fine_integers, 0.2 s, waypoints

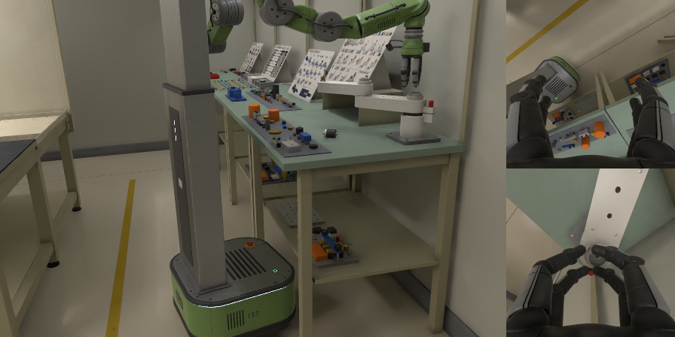R 583 -348 984, 1 0 -100, 78 63 1, 8, tips 19 -14 145, 18 10 144, -18 10 145, -18 -10 145. L 22 538 990, 0 0 -100, 68 73 0, 126, tips 18 74 147, 18 -74 147, -18 -74 147, -18 74 147. Base. Camera -547 -1557 1196, 38 88 -30, 91 -41 -4
58265,-34769,98371,13579,28281,112,752,1867,-1395,14540,1842,956,14449,-1842,996,14476,-1842,-999,14499,2242,53792,98960,11563,29183,-24,12610,1843,7396,14659,1842,-7408,14654,-1842,-7408,14654,-1842,7404,14655,0,0,0

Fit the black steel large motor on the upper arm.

55246,-32662,97626,8310,30338,-4,4676,1868,-3183,14702,1842,3161,14633,-1842,3195,14633,-1842,-3219,14663,2190,53817,98944,11557,29169,-23,12610,1842,7400,14657,1842,-7409,14653,-1842,-7408,14653,-1842,7408,14653,-9,7,1
